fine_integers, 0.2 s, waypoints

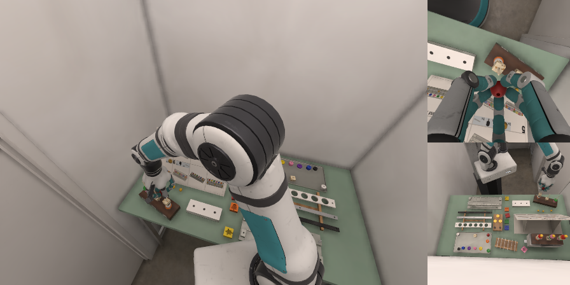R 417 341 204, 0 0 -100, 88 47 0, 22, tips 0 -19 147, 18 -6 146, 11 15 146, -11 16 147, -19 -6 146. Base. Camera 22 178 877, 69 -10 -72, -14 -99 0
41674,34089,20357,16103,26973,66,2194,0,-1909,14662,1760,-587,14620,1115,1504,14568,-1109,1555,14653,-1867,-622,14622,0,0,0

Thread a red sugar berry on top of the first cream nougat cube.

41657,34112,20004,16098,26975,61,716,0,-890,14129,340,-117,13851,328,452,13918,-150,207,13778,-382,-227,13825,9,-9,4
